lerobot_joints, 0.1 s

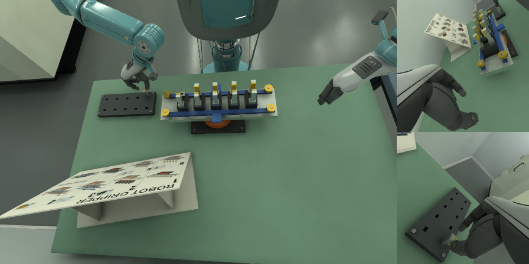R joints 107 52 -112 120 71 -108 157, 433 -330 86, 0 0 -100, 1 -100 0, 12, tips 15 28 125, 15 66 126, 7 44 74. L joints 101 58 -87 89 109 -62 -33, 560 264 173, 0 0 -100, -50 86 0, 24, tips 16 -20 124, 15 -74 125, 6 -44 74. Torso joints 247. Base. Camera 850 -27 678, -36 -13 -92, -2 99 -13
{"right_j1.pos": 107.4, "right_j2.pos": 52.3, "right_j3.pos": -111.6, "right_j4.pos": 120.3, "right_j5.pos": 71.5, "right_j6.pos": -108.1, "right_j7.pos": 157.1, "right_grip.pos": 13, "right_thumb_x.pos": 15.0, "right_thumb_y.pos": 27.6, "right_thumb_z.pos": 124.6, "right_index_x.pos": 14.9, "right_index_y.pos": 66.3, "right_index_z.pos": 126.0, "right_middle_x.pos": 6.6, "right_middle_y.pos": 43.7, "right_middle_z.pos": 74.1, "left_j1.pos": 100.9, "left_j2.pos": 57.9, "left_j3.pos": -86.6, "left_j4.pos": 89.0, "left_j5.pos": 109.4, "left_j6.pos": -62.0, "left_j7.pos": -32.8, "left_grip.pos": 25, "left_thumb_x.pos": 15.5, "left_thumb_y.pos": -20.0, "left_thumb_z.pos": 124.1, "left_index_x.pos": 15.4, "left_index_y.pos": -73.5, "left_index_z.pos": 125.0, "left_middle_x.pos": 6.3, "left_middle_y.pos": -43.8, "left_middle_z.pos": 73.9, "t1.pos": 246.8, "forward.pos": 0.0, "left.pos": 0.0, "turn_left.pos": 0.0}

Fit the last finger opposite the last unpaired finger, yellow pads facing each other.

{"right_j1.pos": 106.0, "right_j2.pos": 52.1, "right_j3.pos": -112.1, "right_j4.pos": 119.8, "right_j5.pos": 70.2, "right_j6.pos": -107.1, "right_j7.pos": 157.4, "right_grip.pos": 11, "right_thumb_x.pos": 14.9, "right_thumb_y.pos": 29.7, "right_thumb_z.pos": 124.6, "right_index_x.pos": 14.8, "right_index_y.pos": 63.6, "right_index_z.pos": 125.9, "right_middle_x.pos": 6.1, "right_middle_y.pos": 43.4, "right_middle_z.pos": 73.8, "left_j1.pos": 100.9, "left_j2.pos": 57.9, "left_j3.pos": -86.6, "left_j4.pos": 88.9, "left_j5.pos": 109.4, "left_j6.pos": -62.0, "left_j7.pos": -32.8, "left_grip.pos": 25, "left_thumb_x.pos": 15.4, "left_thumb_y.pos": -20.0, "left_thumb_z.pos": 124.1, "left_index_x.pos": 14.9, "left_index_y.pos": -73.9, "left_index_z.pos": 124.9, "left_middle_x.pos": 6.2, "left_middle_y.pos": -44.0, "left_middle_z.pos": 74.3, "t1.pos": 246.8, "forward.pos": 0.1, "left.pos": 0.0, "turn_left.pos": 0.0}
